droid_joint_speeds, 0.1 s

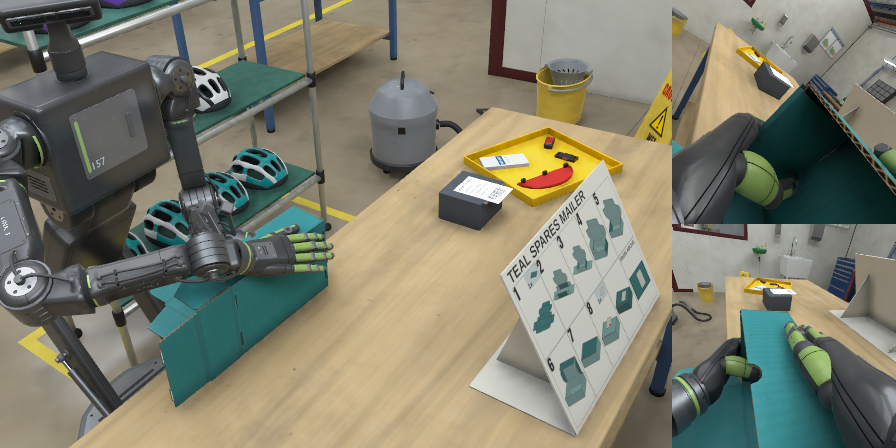R joints 63 28 -67 83 101 -52 -7, 494 30 961, -33 43 -84, 59 79 18, 29, tips 53 104 74, 27 143 97, 4 153 102, -18 147 95, -40 123 85. L joints 6 -2 -36 101 -74 -77 152, 515 121 929, 98 -2 -21, -2 -100 0, 28, tips 16 -29 122, 21 -69 124, 4 -75 124, -13 -78 121, -27 -80 109. Torso joints 442. Base. Camera 1268 -747 1768, -52 65 -55, 81 59 -7

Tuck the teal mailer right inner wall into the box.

[0.00, 0.00, 0.00, 0.00, 0.00, 0.00, 0.00, 0.70, 0.000, 0.000, 0.000, 0.000, 0.000, 0.000, 0.000, 0.000, 0.000, 0.000, 0.000, 0.000, 0.000, 0.000, 0.000, 0.00, 0.00, 0.00, 0.00, 0.00, 0.00, 0.00, 1.00, 0.000, 0.000, 0.000, 0.002, 0.035, -0.011, -0.001, 0.041, -0.003, 0.000, 0.055, 0.000, 0.000, 0.056, 0.000, 0.000, 0.000, 0.000, 0.00]
